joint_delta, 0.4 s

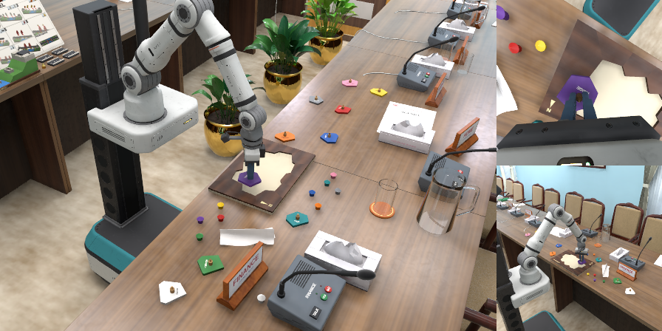R joints 0 36 111 -1 32 -39, 557 -1 82, 0 -1 -100, -64 77 -1, 12. Torso joints 486. Base. Camera 1315 -1108 1105, -46 66 -59, 81 59 3

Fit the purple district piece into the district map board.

R485532498512469458489
